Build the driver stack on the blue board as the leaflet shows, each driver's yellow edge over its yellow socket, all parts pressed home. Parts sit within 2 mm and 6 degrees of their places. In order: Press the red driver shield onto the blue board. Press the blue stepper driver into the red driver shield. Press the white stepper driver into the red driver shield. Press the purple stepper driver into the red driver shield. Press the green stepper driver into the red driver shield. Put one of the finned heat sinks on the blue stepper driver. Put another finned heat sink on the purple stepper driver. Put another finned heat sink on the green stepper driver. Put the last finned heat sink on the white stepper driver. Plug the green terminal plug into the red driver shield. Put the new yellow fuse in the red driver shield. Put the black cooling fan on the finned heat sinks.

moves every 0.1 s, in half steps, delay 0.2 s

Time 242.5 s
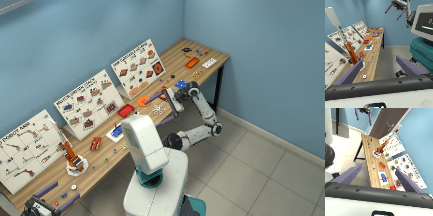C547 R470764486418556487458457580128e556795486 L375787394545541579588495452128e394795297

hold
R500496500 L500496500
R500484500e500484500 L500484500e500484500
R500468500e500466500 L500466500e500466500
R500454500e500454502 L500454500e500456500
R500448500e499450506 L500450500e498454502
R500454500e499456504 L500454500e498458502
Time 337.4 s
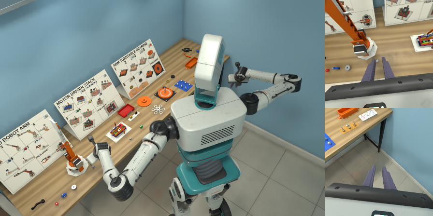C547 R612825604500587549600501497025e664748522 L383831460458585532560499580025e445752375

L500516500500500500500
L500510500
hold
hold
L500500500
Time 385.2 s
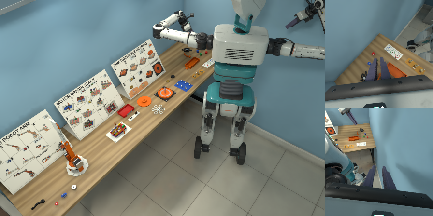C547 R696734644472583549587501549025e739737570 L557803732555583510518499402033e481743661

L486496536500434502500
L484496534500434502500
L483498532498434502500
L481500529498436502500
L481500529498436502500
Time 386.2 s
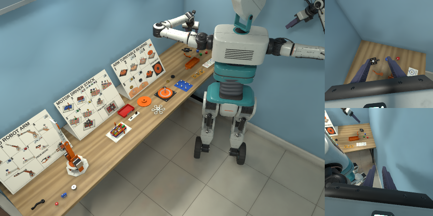C547 R696734644472583549587501549025e739737571 L548802749509585552599499484064e484740666

L478504523496428499500
L478504521498428500500
L481504519498428500500
L481504519498428498500e561482559
L481506519498428498500e560486552
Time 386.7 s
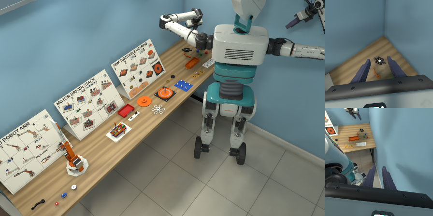C547 R696734644472583549587501549025e739737571 L542803756475587543587500550064e497736684

L483508517498430498500
L485518516498430498500
L487536516498430498500
L490558515498434498500
L494586511500454498500
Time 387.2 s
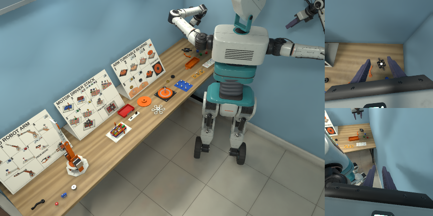C547 R696734644472583549587501549025e739737571 L537808761456588517536500593064e513737697

L497604506502476500500
L498596502502490500500
L500574500
L500550502
L500532502
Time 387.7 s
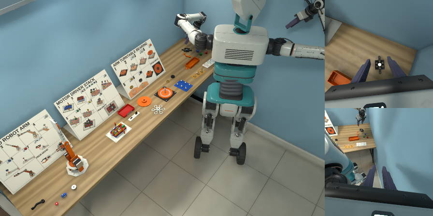C547 R696734644472583549587501549025e739737571 L536832762454588506512500599064e522749702

L500518502
L500510502
L500502500500500500500
L498500500
hold
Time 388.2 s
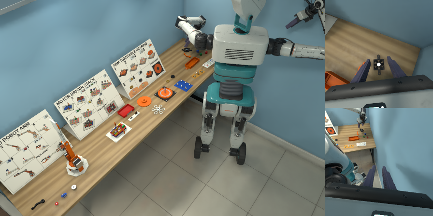C547 R696734644472583549587501549025e739737571 L536837763454588506512500599064e523751703

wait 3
L500484500
L502468498
L506454499e494470499
L511454496500502500500
L530476493500508500500
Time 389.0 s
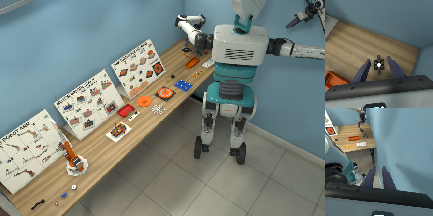C547 R696734644472583549587501549025e739737571 L536832762454589506512499599064e522748702

L544504489500510500500
L538526490498508500500
L524536492498506500500
L509532497500504500500
L500522500
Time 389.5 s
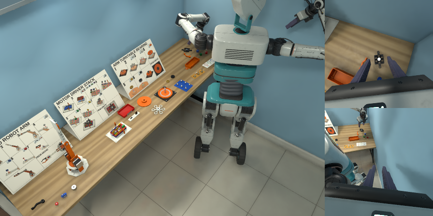C547 R696734644472583549587501549025e739737571 L544831760454589509519500598064e525748703

L496514499
L498510500
hold
hold
hold
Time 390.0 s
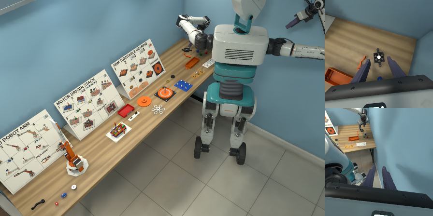C547 R696734644472583549587501549025e739737571 L544836760455589510520500598064e525750704

L494510501
L486522502
L479534503
L477538504
L479538503
L484532501
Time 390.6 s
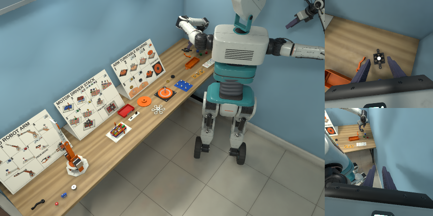C547 R696734644472583549587501549025e739737571 L541841761455589509520500598064e525753703

L488524502
L491518503
L496510501
L498506500
L498504500
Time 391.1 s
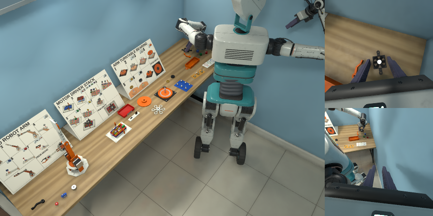C547 R696734644472583549587501549025e739737571 L537848761455589509520500598064e524756703

hold
hold
L500500500500500500475
hold
hold
hold
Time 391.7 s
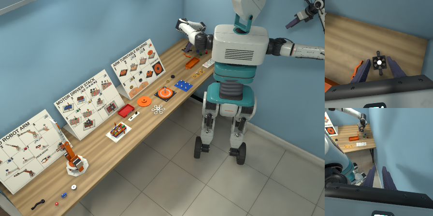C547 R696734644472583549587501549025e739737571 L537849761455589510520500598062e524756703

hold
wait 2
L502492500
L502482500
L500470500
L498466500
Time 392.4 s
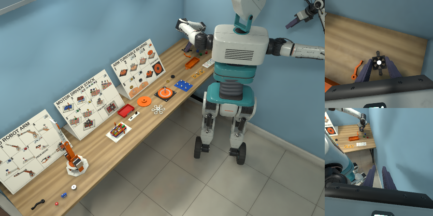C547 R696734644472583549587501549025e739737571 L537848761455589510520500598049e524755703

L498468500
L498478500
L500488500
L500496500
hold
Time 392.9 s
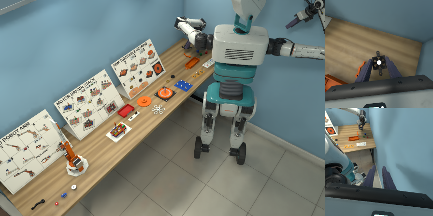C547 R696734644472583549587501549025e739737571 L537841761455589510520499598049e522752702

hold
R502500500500508500500 L500484502
R502500502500518500500 L502466500
R504500503500534500500 L503444492
R506500501500548500500e486486475 L507434483500504502500e483460493
R508500499500556500500e449458441 L516446454501512506500
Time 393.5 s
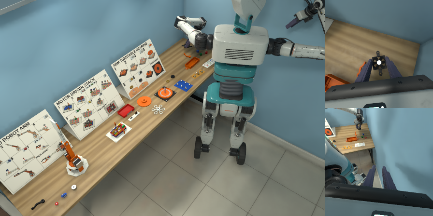C547 R696734644477583551592501540025e736735567 L537835761455589510520499598049e520749701

R510502502500558500500e425442423 L526466425502520511500
R506500499500552500500 L529486409502524512500
R506500499500540500500 L531498412502524512500
R506502501500526500500 L528506428500518510500
R502502500502514500500 L521506449501512506500
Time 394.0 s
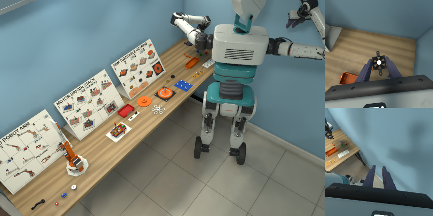C547 R698734644505583556600501491025e721722553 L543825744451585520536499593049e514742698

L513506470499508504500
L507504485
L503502494
hold
hold
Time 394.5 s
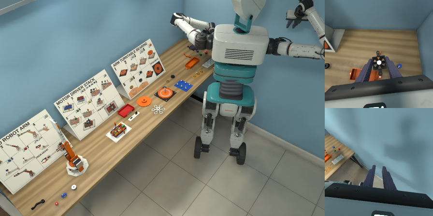C547 R698734644510583556598501482025e719721552 L548826734449582525544500590049e515743699

hold
B497500506
B493500517
B488500530
L496498497 B484499541
R500500500 B480499551
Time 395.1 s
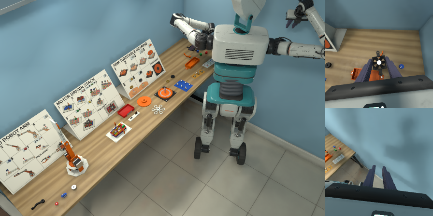C547 R697734645508583556599501485025e721721554 L543826730448582523541500591049e510743691

R500500500 B476499560
B473499567
R498498500 L498500498 B471498572
B470498575
B470498576
